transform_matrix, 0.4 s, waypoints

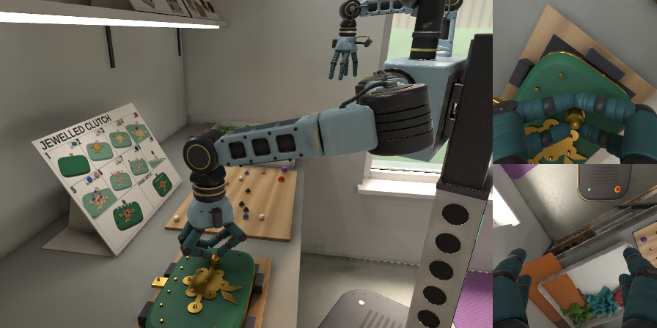R 364 -248 327, 0 0 -100, 0 100 0, 112, tips 19 -66 131, 19 66 131, -19 66 131, -19 -66 131. L 238 601 60, 0 0 -100, -46 -89 0, 0, tips 19 6 109, 19 -7 108, -19 -12 108, -19 12 107. Base. Camera -167 1001 476, 58 -73 -36, -78 -62 0
right matrix: -1.000 0.000 -0.001 0.364 0.000 1.000 0.001 -0.248 0.001 0.001 -1.000 0.327; gripper: 0.112; thumb: 0.019 -0.066 0.131; index: 0.019 0.066 0.131; middle: -0.019 0.066 0.131; ring: -0.019 -0.066 0.131
left matrix: 0.889 -0.458 0.002 0.238 -0.458 -0.889 0.001 0.601 0.001 -0.002 -1.000 0.060; gripper: 0.000; thumb: 0.019 0.006 0.109; index: 0.019 -0.007 0.108; middle: -0.019 -0.012 0.108; ring: -0.019 0.012 0.107
base: 0.000 0.000 0.000

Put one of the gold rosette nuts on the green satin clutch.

right matrix: -1.000 0.000 -0.002 0.365 0.000 1.000 0.002 -0.248 0.002 0.002 -1.000 0.327
left matrix: 0.659 -0.752 0.005 0.235 -0.752 -0.659 -0.003 0.596 0.005 -0.002 -1.000 0.058; thumb: 0.019 0.004 0.107; index: 0.019 -0.004 0.107; middle: -0.019 -0.010 0.107; ring: -0.019 0.010 0.106
